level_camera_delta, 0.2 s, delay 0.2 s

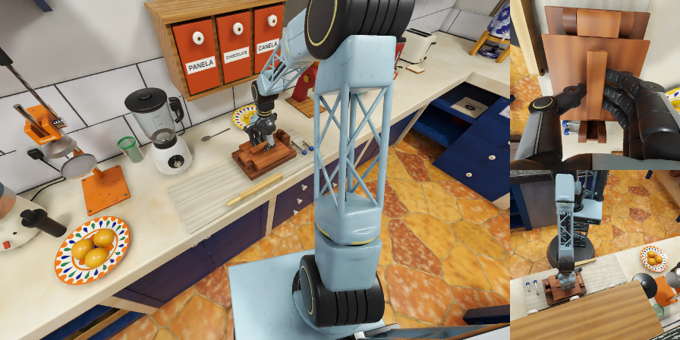R 38 687 700, 0 100 1, -56 -1 83, 24, tips 0 -24 175, 30 23 178, 0 23 177, -30 23 178. Camera 796, 0 78 62, 100 0 0

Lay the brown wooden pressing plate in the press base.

R500511499502500500485t500520492i500488496m500488496r500488495
